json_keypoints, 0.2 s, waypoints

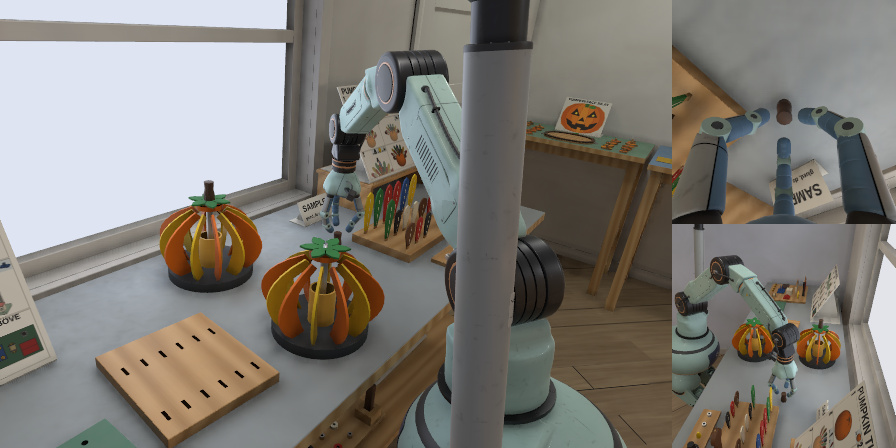R 483 -336 61, 0 1 -100, 94 34 0, 38, tips 0 -27 147, 24 14 147, -23 13 147. Base. Camera -176 614 564, 53 -75 -40, -80 -60 8
{"arm": {"points": [482.6, -336.3, 181.2, 455.5, -345.4, 61.1, 509.9, -325.6, 61.3], "thumb": [0.0, -27.1, 147.1], "index": [23.5, 13.5, 147.0], "middle": [-23.1, 13.2, 146.7]}, "base": [0.0, 0.0, 0.000]}

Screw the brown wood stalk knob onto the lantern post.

{"arm": {"points": [483.0, -334.6, 162.8, 455.7, -343.8, 42.7, 510.2, -323.9, 42.8], "index": [23.5, 13.4, 147.0], "middle": [-23.1, 13.1, 146.8]}}
